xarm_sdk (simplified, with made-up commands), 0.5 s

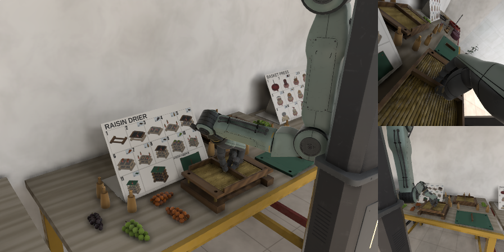R 389 30 88, 1 -2 -100, 12 -99 2, 7, tips 20 42 148, 31 67 150, 8 68 149, -14 52 67. Base. Camera -543 754 782, 79 -46 -41, -50 -87 1
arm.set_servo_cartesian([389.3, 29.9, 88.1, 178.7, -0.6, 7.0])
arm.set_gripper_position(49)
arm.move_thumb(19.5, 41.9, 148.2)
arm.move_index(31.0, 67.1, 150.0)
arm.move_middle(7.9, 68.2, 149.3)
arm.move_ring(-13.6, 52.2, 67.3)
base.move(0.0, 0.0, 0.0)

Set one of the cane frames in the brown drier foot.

arm.set_servo_cartesian([388.9, 29.4, 76.1, 178.7, -0.5, 7.0])
arm.set_gripper_position(0)
arm.move_thumb(21.8, 58.7, 142.5)
arm.move_index(29.1, 58.2, 147.1)
arm.move_middle(7.1, 60.8, 146.5)
arm.move_ring(-13.6, 52.3, 67.3)
